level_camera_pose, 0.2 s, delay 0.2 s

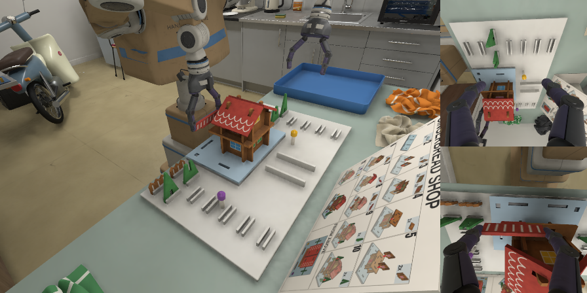R -68 376 640, 4 100 -4, 62 1 79, 103, tips 0 -61 146, 0 59 147. L 273 297 804, -22 94 -27, 79 1 -62, 100, tips 0 59 146, 0 -58 146. Base. Camera 528, -4 61 79, 100 7 0
R483594410504600496562501579103t500500500i500500500 L568574451478594473579501438100t500500500i500500500 B500500500

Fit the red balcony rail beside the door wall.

R494593421518597486562500579089t500528500i500458497
